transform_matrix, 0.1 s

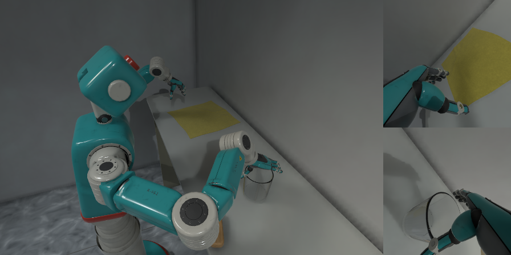R 450 -178 83, 6 -1 -100, 100 -8 6, 63, tips 10 -24 71, 14 85 71, 3 86 72, -8 86 70, -20 81 57. L 351 305 137, 0 0 -100, -96 -29 0, 58, tips 10 4 82, 14 -64 84, 3 -66 83, -8 -66 80, -19 -65 70. Camera 136 -535 546, 26 79 -56, 94 -33 -3
right matrix: 0.077 0.995 0.063 0.450 0.997 -0.076 -0.007 -0.178 -0.002 0.063 -0.998 0.083; gripper: 0.063; thumb: 0.010 -0.024 0.071; index: 0.014 0.085 0.071; middle: 0.003 0.086 0.072; ring: -0.008 0.086 0.070; little: -0.020 0.081 0.057
left matrix: 0.290 -0.957 -0.003 0.351 -0.957 -0.290 -0.002 0.305 0.001 0.003 -1.000 0.137; gripper: 0.058; thumb: 0.010 0.004 0.082; index: 0.014 -0.064 0.084; middle: 0.003 -0.066 0.083; ring: -0.008 -0.066 0.080; little: -0.019 -0.065 0.070

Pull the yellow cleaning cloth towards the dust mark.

right matrix: 0.076 0.995 0.063 0.450 0.997 -0.076 -0.006 -0.177 -0.001 0.063 -0.998 0.091; thumb: 0.010 -0.023 0.071; index: 0.014 0.086 0.071; middle: 0.003 0.086 0.073; little: -0.020 0.082 0.056
left matrix: 0.282 -0.959 -0.004 0.358 -0.959 -0.282 -0.002 0.300 0.001 0.005 -1.000 0.130; index: 0.014 -0.066 0.083; little: -0.019 -0.066 0.069
